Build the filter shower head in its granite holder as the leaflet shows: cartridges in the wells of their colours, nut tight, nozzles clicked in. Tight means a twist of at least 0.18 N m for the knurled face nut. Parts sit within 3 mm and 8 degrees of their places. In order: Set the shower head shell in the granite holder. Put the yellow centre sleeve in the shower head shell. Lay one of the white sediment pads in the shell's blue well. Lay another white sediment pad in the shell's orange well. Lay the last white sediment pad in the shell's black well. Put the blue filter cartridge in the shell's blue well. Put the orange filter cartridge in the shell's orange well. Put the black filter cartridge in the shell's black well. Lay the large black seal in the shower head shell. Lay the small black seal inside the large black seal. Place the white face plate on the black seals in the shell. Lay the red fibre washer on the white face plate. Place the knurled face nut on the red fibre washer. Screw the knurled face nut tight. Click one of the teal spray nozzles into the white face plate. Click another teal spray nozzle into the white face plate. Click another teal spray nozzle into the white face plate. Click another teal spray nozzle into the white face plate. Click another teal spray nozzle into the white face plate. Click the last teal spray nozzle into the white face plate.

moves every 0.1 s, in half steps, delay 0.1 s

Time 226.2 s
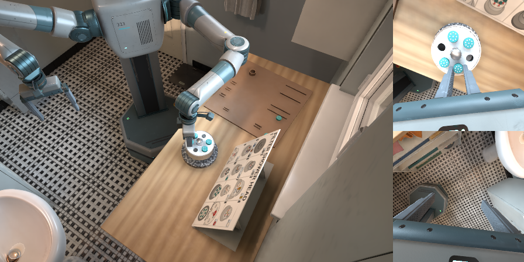C557 R356710410500600500406500466128e291621460 L488746395499600500503500400025e538679465

L503516503
hold
hold
L504500504
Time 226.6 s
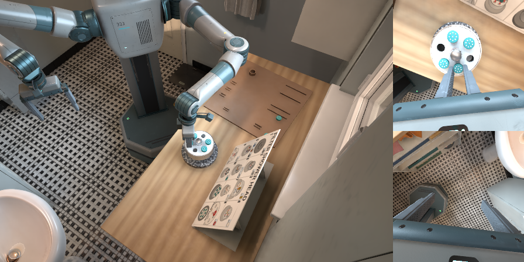C557 R356710410500600500406500466128e291621460 L487748395499600500502500400025e538680465

L504494504
L504492504
hold
hold
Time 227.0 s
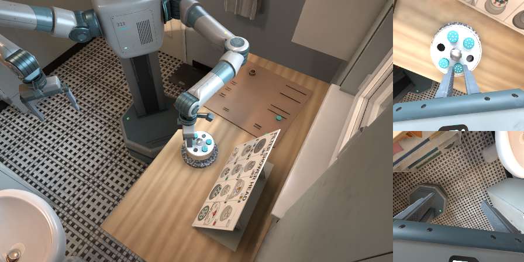C557 R357711410500600500406500466128e291621460 L488747395499600500503500400025e538680465

hold
L500496503500500500515
L500496503500500500507
hold
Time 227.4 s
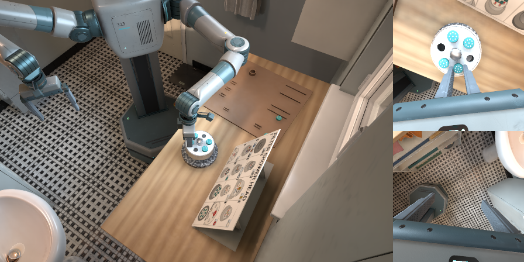C557 R356710410500600500406500466128e291621460 L488747395500600500503500400030e538679465

hold
L501486501
L501462501
L517438508
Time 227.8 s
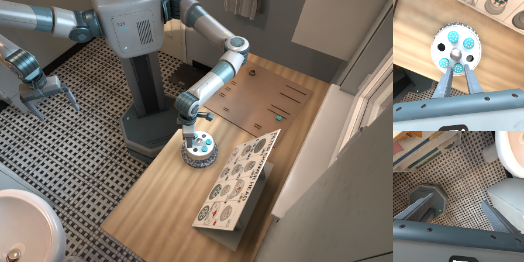C557 R356710410500600500406500466128e291621460 L488747395500600500503500400032e538679465

L543428519499498499500
L577442533500494500500
L602472544500492500500
L619500549500488500500
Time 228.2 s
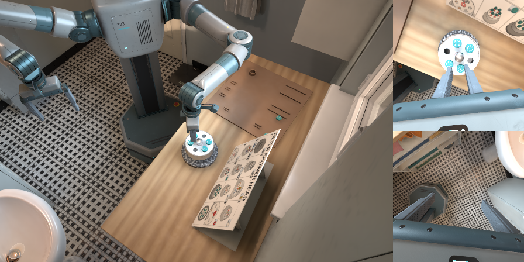C557 R356710410500600500406500466128e291621460 L494736398500600500504500400032e542673468

L625518552500486500500
L625524552500482500507
L624528554501480501500e565512571
L622528552501478501500
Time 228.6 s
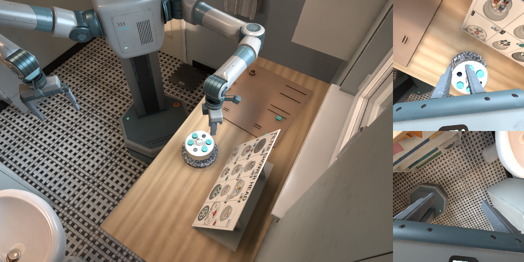C557 R357710410500600500406500466128e291621460 L516738406500600499512499401039e556675482

L624528551500476500500
L625528552501474499500
L625528552501474499500
L625528552501474499500
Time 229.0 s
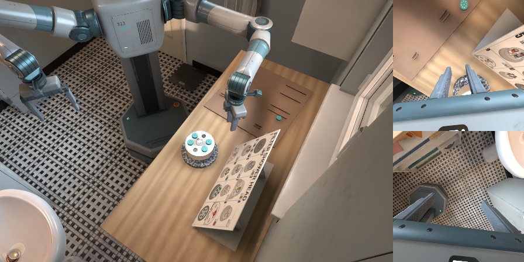C557 R357710410500600500406500466128e291621460 L538743415499600500527500404039e567677496

L624526551500474500500
L622526552500474500500
L622526552499476499500
L622528552500478497500
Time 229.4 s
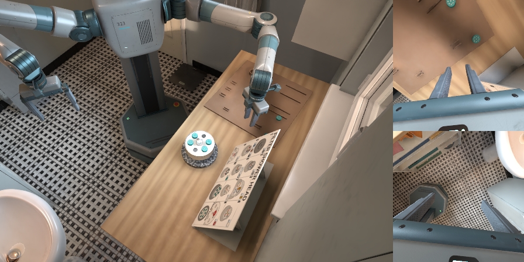C557 R357710410500600500406500466128e291621460 L560748424499600500542500409039e574680508

L624528551500480497500e519506549
L621530551500482500500
L618530548500484500500
L602530544500488500500
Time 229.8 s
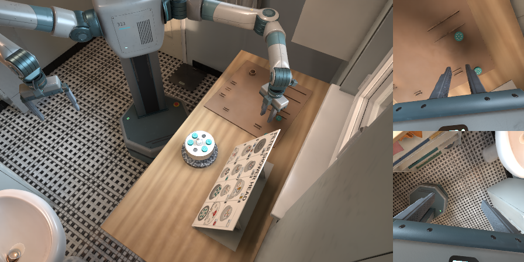C557 R357710410500600500406500466128e291621460 L582754433500600500553500415039e578682518

L578532534500490497500
L551526522
L523514511
L507504504
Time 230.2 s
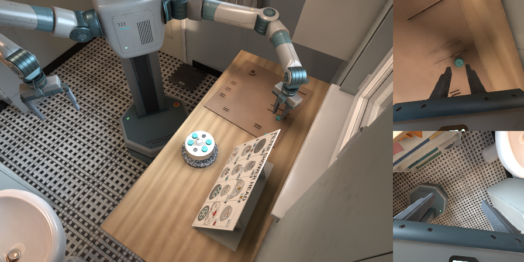C557 R357710410500600500406500466128e291621460 L597759439499600500559500419039e579684522

hold
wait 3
L497498500
hold
hold
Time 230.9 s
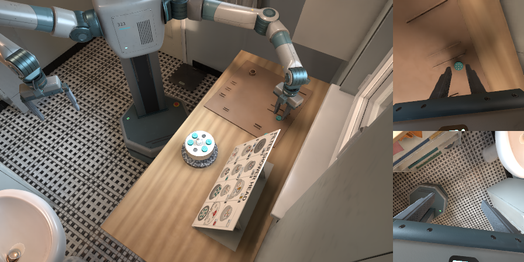C557 R357710410500600500406500466128e291621460 L599760440500600500559500419039e579685523

L497498500
hold
hold
L499510501
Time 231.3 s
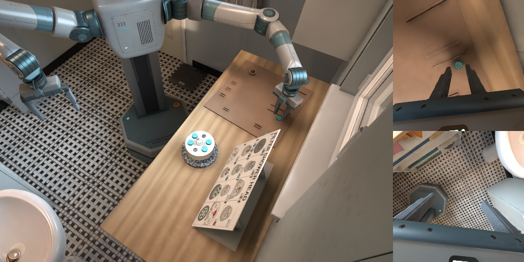C557 R357710410500600500406500466128e291621460 L598760439500600500559500419039e579685522

L499522501499498501500
L499528501
L500524500
L499514501500500500500
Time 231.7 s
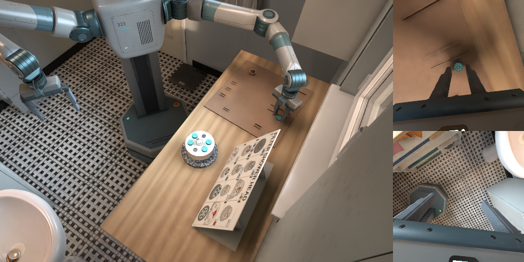C557 R357710410500600500406500466128e291621460 L598764439500600500560500420039e579686522

L500506503
hold
L499498501500500500475
L499498501
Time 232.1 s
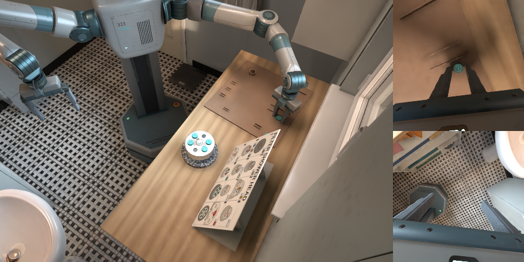C557 R357710410500600500406500466128e291621460 L598766439500600500559500420039e579687522

hold
hold
L499496501
L494484500
L489468497
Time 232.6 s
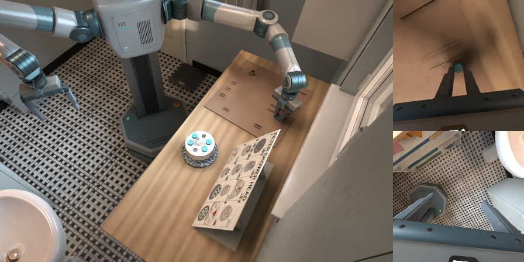C557 R357710410500600500406500466128e291621460 L598766439499600500559500420025e579687522

L479452493
L469446489
L467446488
L470454488
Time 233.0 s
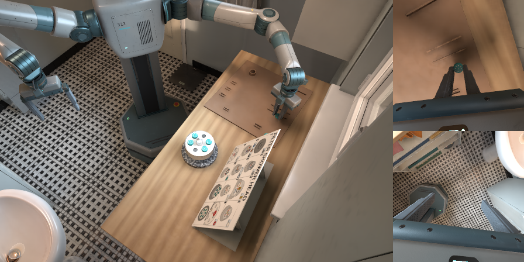C557 R357710410500600500406500466128e291621460 L594758438500600500560500420024e579685522

L480472495
L490486499
hold
hold
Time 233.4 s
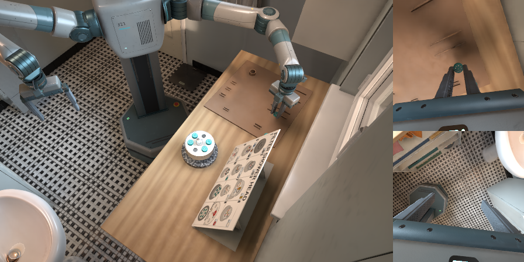C557 R357710410500600500406500466128e291621460 L591753436499600500559500420024e579682521

hold
L479492490500498500500
L454486478
L425480463500494500500
L403476453500492500500e482486449
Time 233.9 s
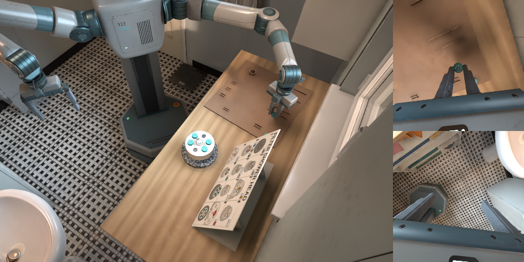C557 R357710410500600500406500466128e291621460 L587752434499600500560500420024e578682519

L390472446500490500500
L385470443500488500500
L383470442500486500500
L382468443500486500500
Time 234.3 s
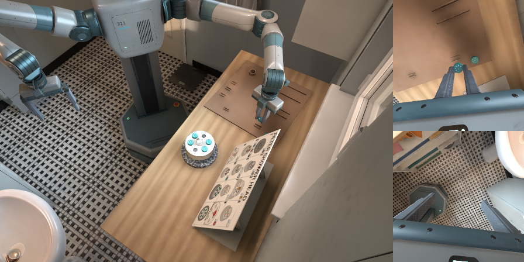C557 R357710410500600500406500466128e291621460 L568747424500600500566500424024e575680510

L383468442500484500500
L383470442499484501500
L383470442499482501500
L383470442499482501500e445482421
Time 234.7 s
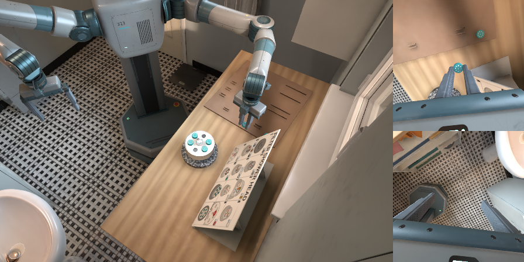C557 R357710410500600500406500466128e291621460 L547742413500600500573500431024e568678497

L383468442500482500500
L383470442500482500500
L385470443500482500500
L385470443499484501500
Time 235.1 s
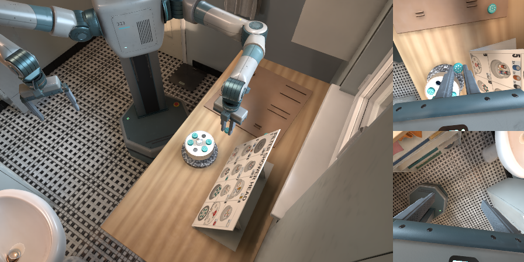C557 R357710410500600500406500466128e291621460 L526737402500600501580500440024e558674483

L385472443497486500500
L385482443497486500500
L390502446499488499500
L402524452500490500500
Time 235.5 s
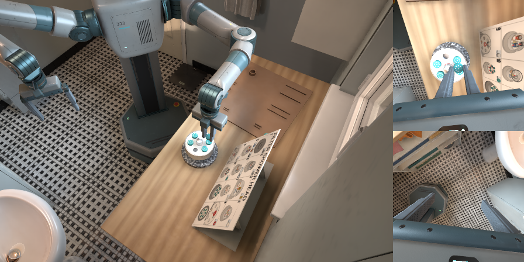C557 R356710410500600500406500466128e291621460 L505733391500600500585500448024e544672470

L430544468
L462552482499496501500
L486540495497496500500
L497522500
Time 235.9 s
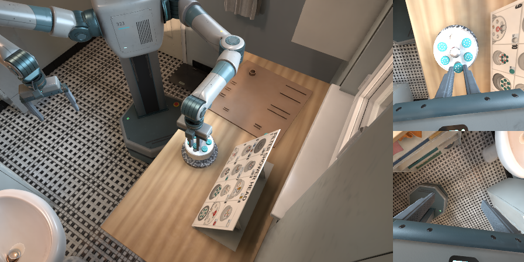C557 R356711410500600500406500466128e291621460 L493741385500600501587500451024e533675462

hold
L500500503
hold
hold
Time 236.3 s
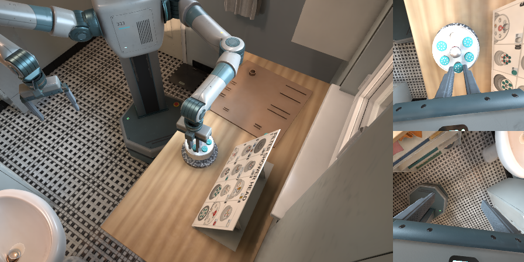C557 R356710410500600500406500466128e291621460 L493743385500600500588500452024e532677461

hold
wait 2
L503498506
hold
hold
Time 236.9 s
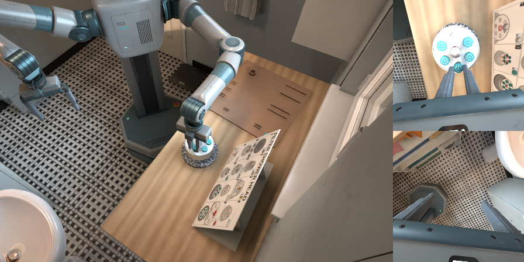C557 R356710410500600500406500466128e291621460 L493743385500600500588500452024e532677461

L503498503
hold
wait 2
L500506503
L499514504501502501500
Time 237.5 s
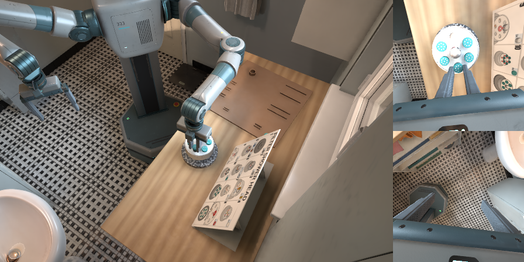C557 R356710410500600500406500466128e291621460 L494743385500600500588500452024e533677462

L499518504
L500516503
L500516503
L501516504
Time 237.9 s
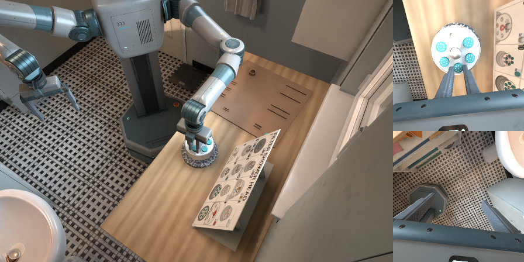C557 R356710410500600500406500466128e291621460 L493746386500600501587501451024e532678461

L501516504
L501516504
hold
hold
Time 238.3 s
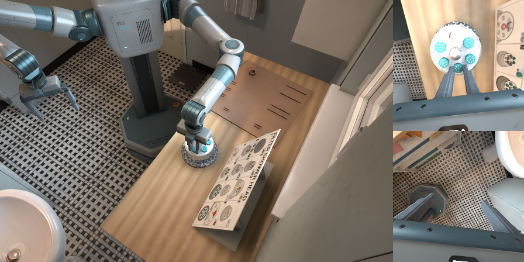C557 R356710410500600500406500466128e291621460 L493747385500600500587500451024e532680461

L503500506
L503494506
L503492506
hold
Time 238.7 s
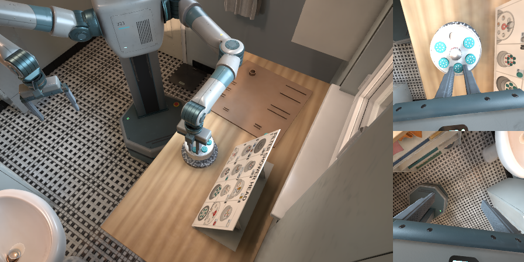C557 R356711410500600500406500466128e291621460 L493748385500600500587500451024e532680461

hold
hold
hold
L500496503500500500514
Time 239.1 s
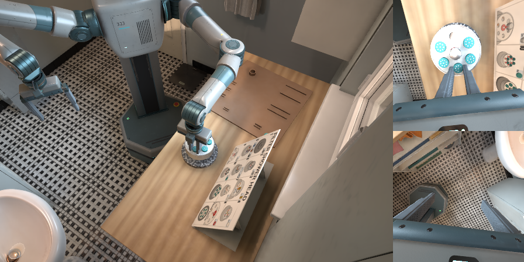C557 R357710410500600500406500466128e291621460 L493747386500600501587501451024e533679461

L500496503500500500508
hold
hold
L500496503
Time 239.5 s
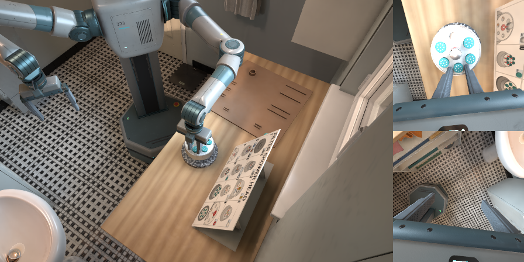C557 R356710410500600500406500466128e291621460 L493747386500600501587501451032e532679461

L500476503
L506454506
L521436521
L543436539500504500500
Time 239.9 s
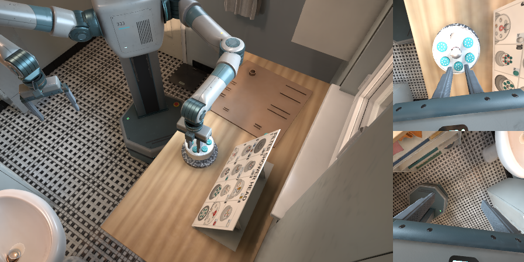C557 R356710410500600500406500466128e291621460 L494742386500600501587501451032e532677461

L567458560500508500500
L583486575500514500500
L593512582500518500500
L596524582500522500500e586512578
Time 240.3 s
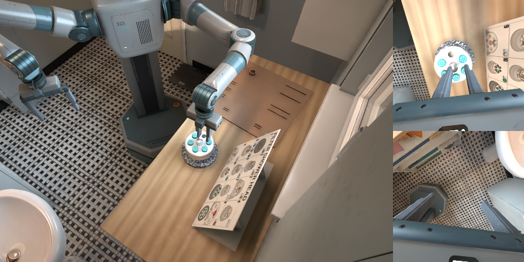C557 R357710410500600500406500466128e291621460 L505736396500600500584500446032e544673470

L599530577501526501500
L601530571501528501507
L607530562501530501500
L612532554500532500500
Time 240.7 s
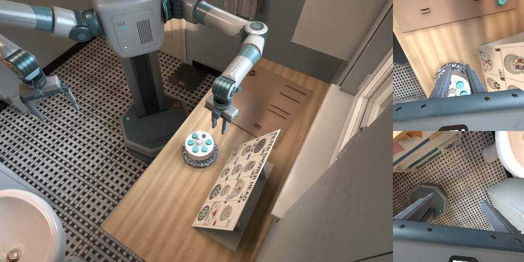C557 R356710410500600500406500466128e291621460 L523741409500600500575500433039e559676484

L616532541500534500500
L618532531500534500500
L620530520501532499500
L622532513501532499500
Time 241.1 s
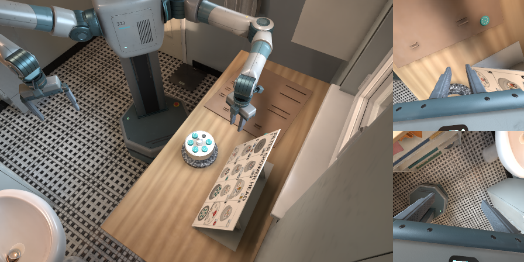C557 R357710410500600500406500466128e291621460 L544747416499600500559500419039e568679497

L623530503500528500500
L620530497499526499500
L617532494499522499500
L609532492499518499500
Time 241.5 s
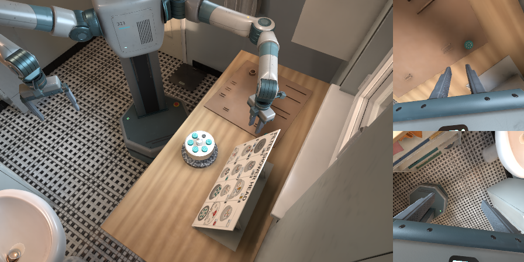C557 R357710410500600500406500466128e291621460 L565753416499600500544501410039e570683501

L588532493500514497500
L562530496500510497500
L535522498
hold
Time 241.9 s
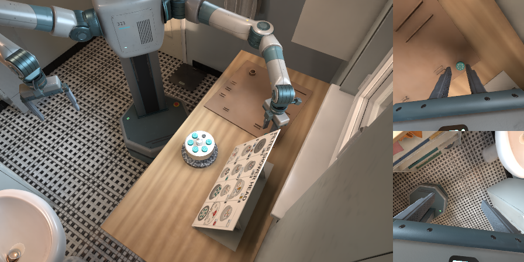C557 R357710410500600500406500466128e291621460 L580759415499600501537501407039e569685500

hold
hold
hold
hold
L497498500
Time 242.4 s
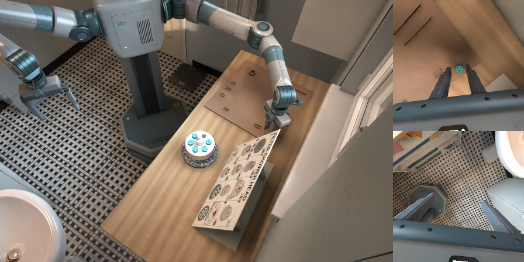C557 R357710410500600500406500466128e291621460 L582760415500600501536500407039e569686499

L494498500
hold
hold
hold
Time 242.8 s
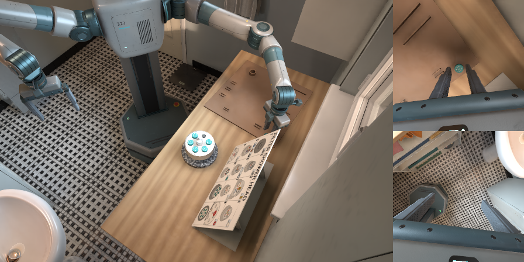C557 R357710410500600500406500466128e291621460 L581760415500600500536500407039e569686499

L501506501
L501514501499502501500
L501520501
L500522503
L499518501
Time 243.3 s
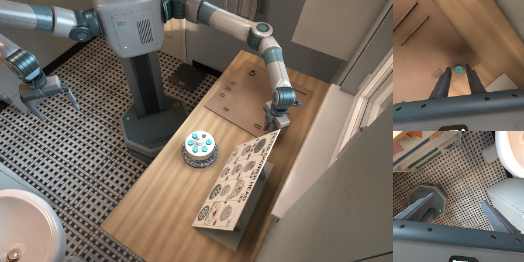C557 R357710410500600500406500466128e291621460 L581762415499600500536500407039e569687499

L499514501
hold
hold
L500500503
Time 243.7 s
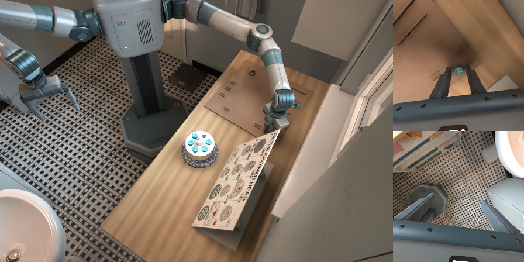C557 R357710410500600500406500466128e291621460 L581765415499600500536500407039e569689499

L500500503499500499474
hold
hold
hold
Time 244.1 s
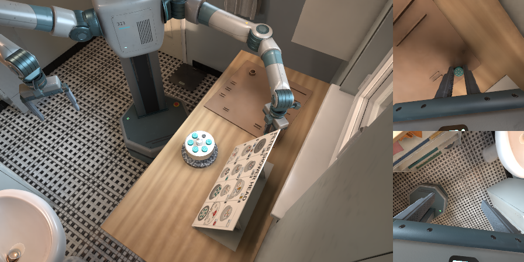C557 R357710410500600500406500466128e291621460 L581766415500600500536500407025e569689499

L496490501
L492476500
L483460497e499476493
L473448496
L466444495
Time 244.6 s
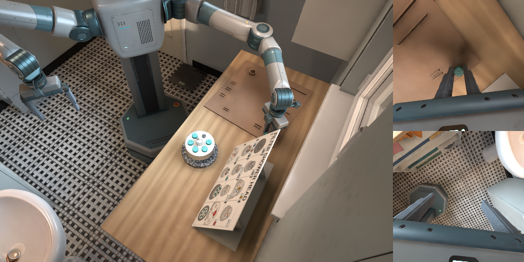C557 R357710410500600500406500466128e291621460 L580763414500600499535499407025e569687499

L466448495
L473462496
hold
hold
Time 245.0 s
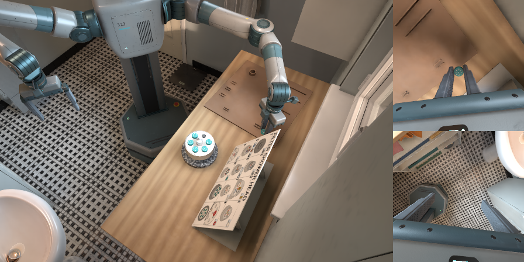C557 R357710410500600500406500466128e291621460 L575754413500600499535499406025e569682499

hold
hold
L479492504500494500500
L455488509500486500500
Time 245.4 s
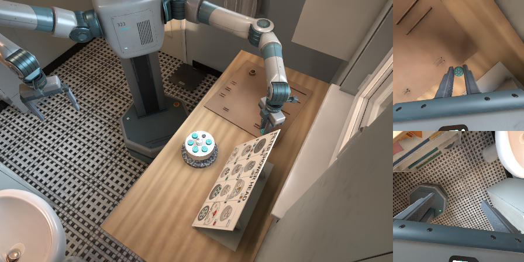C557 R357710410500600500406500466128e291621460 L574753413500600500536500407025e569682499

L427482515500480500500
L405478520501474501500
L391474520501470501500
L383472520501468501500
